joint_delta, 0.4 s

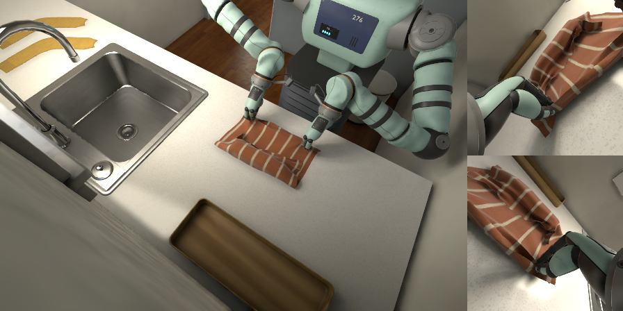R joints 99 52 -98 124 71 -84 128, 463 -84 935, 1 0 -100, 100 5 1, 0, tips 11 29 105, 15 39 104, 3 39 106. L joints 54 44 -47 129 78 -130 123, 444 116 936, 1 0 -100, -100 -5 -1, 0, tips 12 -31 105, 19 -40 105, 4 -40 106. Torso joints 244. Base. Camera 924 199 1606, -39 -31 -87, -62 78 0

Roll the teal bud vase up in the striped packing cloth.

R525513517480542512456500t503516495i502493497m501495497 L538506518482550489500500t502483494i497510496m500506497 B500500500
